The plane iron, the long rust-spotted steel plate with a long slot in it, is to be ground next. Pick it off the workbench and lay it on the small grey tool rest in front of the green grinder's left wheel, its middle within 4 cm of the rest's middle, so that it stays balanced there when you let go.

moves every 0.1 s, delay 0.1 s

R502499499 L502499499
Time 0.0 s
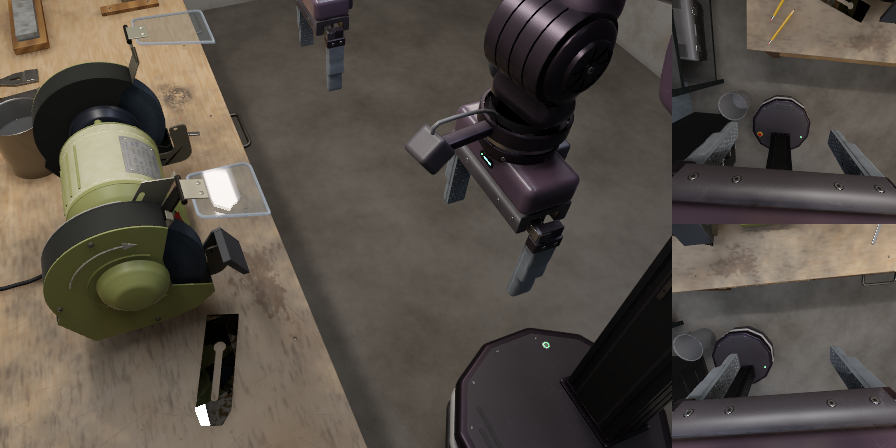C550 R495625429500600500464500593110e556525465 L537610334500600500463500593110e589533281

R502500499 L502501499
R502503500e497505497 L502504499e498505502
R501508500e498510497 L502508499e499510502
R501512500e498514497 L501512500e499514502
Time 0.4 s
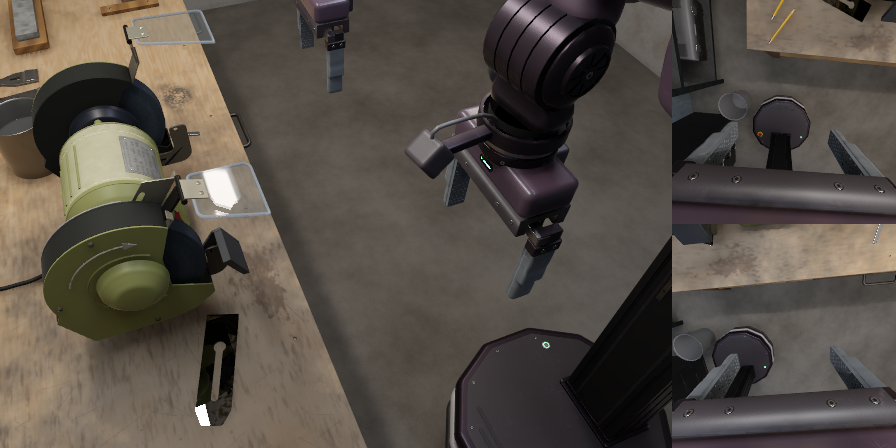C550 R495627429500600500464500593110e556527465 L538612334500600500463500593110e589535281

R501515499e497517497 L501516500e498518502
R502519499e497520498 L502521499e498521501
R502524500e496523498 L502524499e498523500
R502524500e496523498 L502524499e498523501
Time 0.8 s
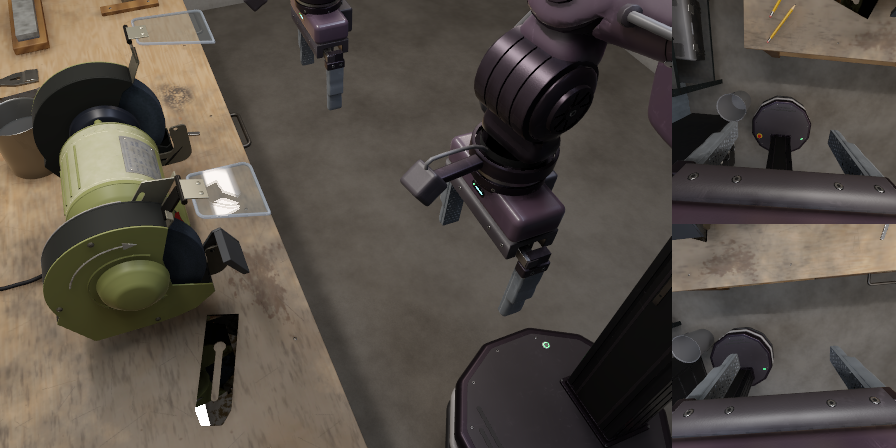C550 R495635429500600500464500593110e556533465 L538620334500600500463500593110e589541281

R501522499e497522497 L502522499e498522501
R502519499e497521497 L502520500e499522501
R502518499e498520497 L502519500e499521501
R502519500e498521497 L502520499e499521501
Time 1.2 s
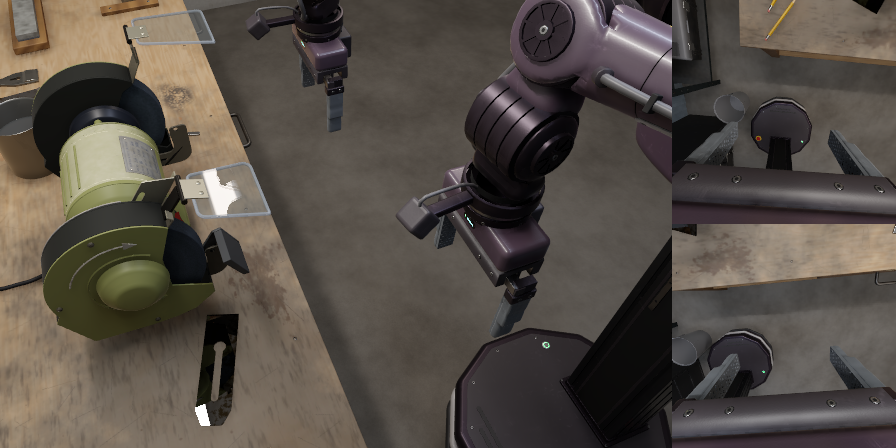C550 R495646429500600500464500593110e555545465 L538631334500600500463500593110e588553281

R502520500e497521498 L501520499e499521501
R501519500e497520498 L501519499e498520501
R501517499e497519497 L502518500e498519502
R502517499e498519497 L502518500e499519502
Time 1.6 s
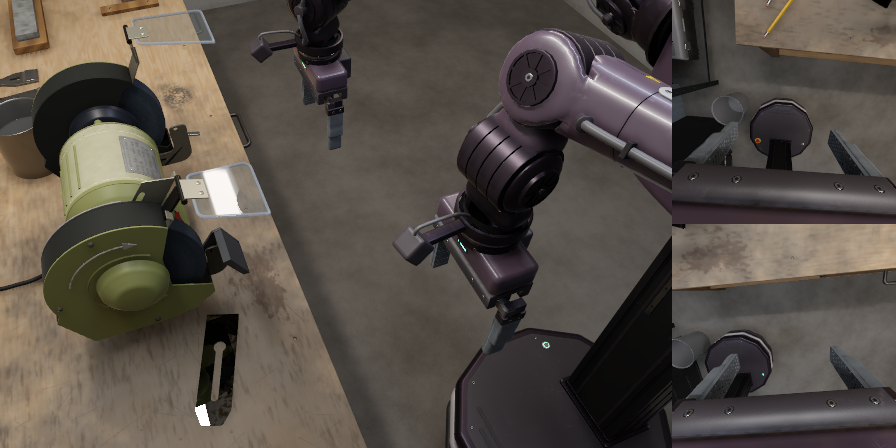C550 R495654430500600500464500593110e555552465 L537639334500600500463500593110e588560281

R502519500e498520497 L502519499e499521501
R502519500e498521497 L502519499e499521501
R501519499e498521498 L501520500e499521502
R501520499e497521498 L501521500e498522502
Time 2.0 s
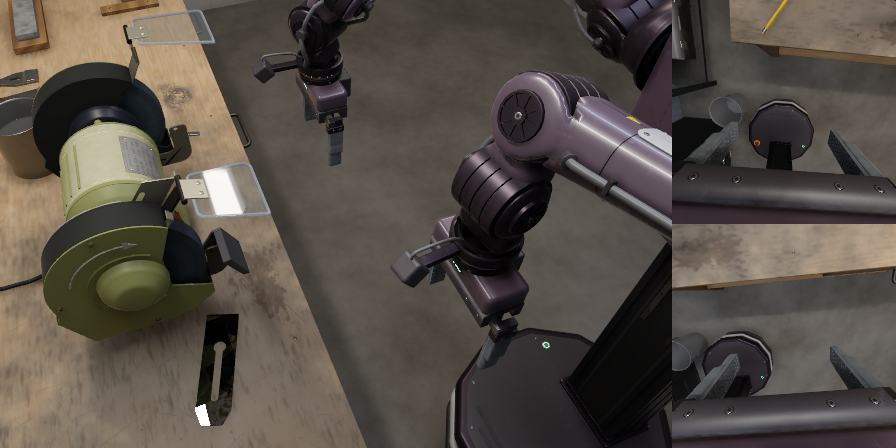C550 R496663429500600500464500593110e555561465 L538648334500600500463500593110e588569281

R501519500e497520498 L501519499e499521501
R502518500e498520498 L502518499e499520501
R502518500e498520498 L502519499e499521501
R502519500e498520497 L502519500e499521501
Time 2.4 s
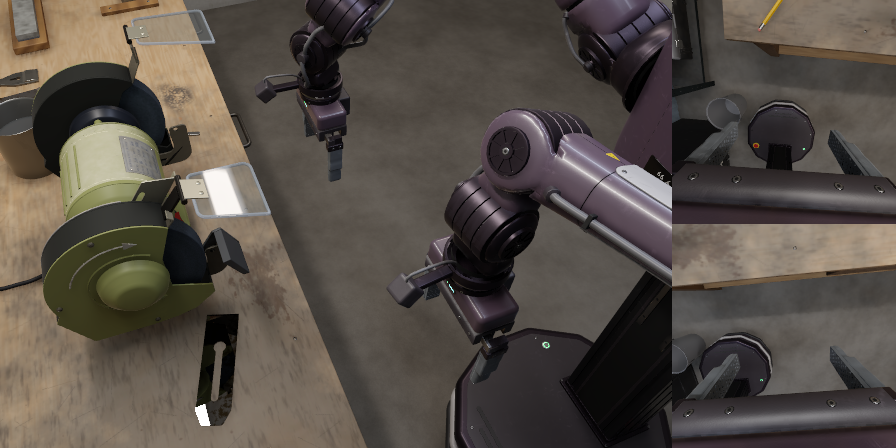C550 R496673430500600500464500593110e555572465 L538658334500600500463500593110e588580281

R501520499e497521497 L501520500e499521501
R501518499e498521498 L501519500e499520502
R501518500e498521498 L501520499e499521501
R502519500e498520498 L502519499e499521501
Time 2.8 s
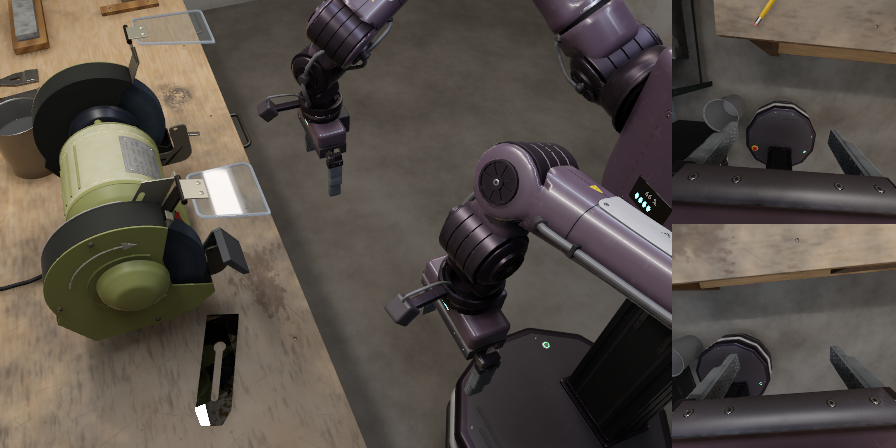C550 R495681429500600500464500593110e555579465 L537666334500600500463500593110e588587281

R502519499e498520498 L502519499e499521501
R501517499e498520498 L502518500e499520501
R501515500e499519498 L501516500e500518502
R501511500e500516497 L501511499e500515502
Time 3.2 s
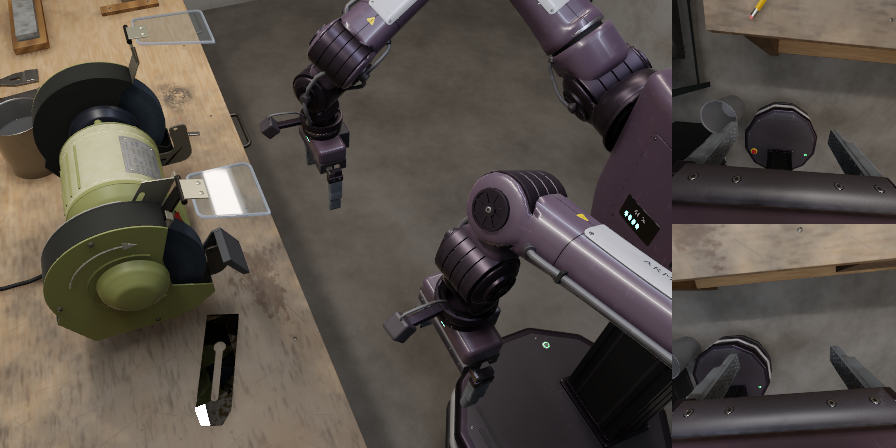C550 R495691429500600500464500593110e555590465 L538675334500600500463500593110e589598281

R501506500e499510497 L501507499e500510501
R502502499
R502500499
hold
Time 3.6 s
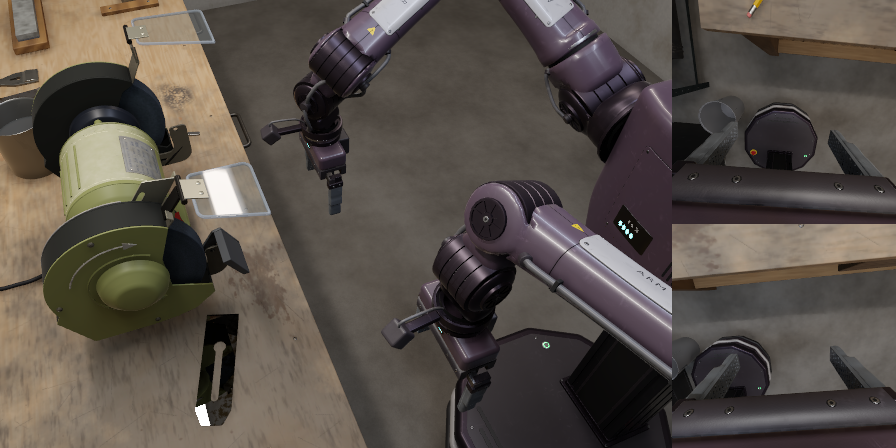C550 R496692429500600500464500593110e556592465 L537677334500600500463500593110e589600281

hold
R501500500
L501500500500500501482
L494501499501503503500e501497501
L485501498501507506500e503493502
